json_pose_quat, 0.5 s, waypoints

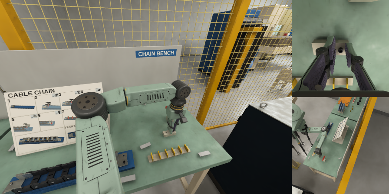R 586 -318 37, 0 0 -100, -10 -99 0, 18. Base. Head -20 31. Camera 240 -31 502, 80 -29 -52, -34 -94 0
{"arm": {"position": [0.586, -0.318, 0.037], "rotation": [0.001, -0.999, 0.050, 0.000], "gripper": 0.018}, "base": [0.000, 0.000, 0.000], "head": [-0.350, 0.548]}

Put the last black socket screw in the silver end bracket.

{"arm": {"rotation": [0.001, -0.999, 0.050, -0.001], "gripper": 0.007}}
